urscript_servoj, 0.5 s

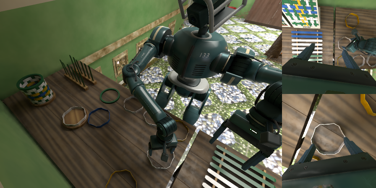R joints 84 -2 -96 65 -96 77 27, 506 84 65, 8 7 -99, 65 -76 0, 93. L joints 128 59 -107 106 -79 81 31, 487 268 319, 38 -10 -92, -25 -97 0, 90. Torso joints 350. Base. Camera 761 125 732, -57 -37 -74, -56 83 2
servoj([1.4673, -0.0393, -1.6681, 1.1270, -1.6707, 1.3513, 0.4746]) # right
rq_move(40) # right
servoj([2.2337, 1.0372, -1.8611, 1.8501, -1.3861, 1.4130, 0.5485]) # left
rq_move(47) # left
set_torso([0.350])
set_base([0.000, 0.000, 0.0000])

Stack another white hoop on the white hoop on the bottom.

servoj([1.3921, -0.0534, -1.7019, 1.0723, -1.6796, 1.2799, 0.0829]) # right
set_base([0.000, 0.000, -0.0002])
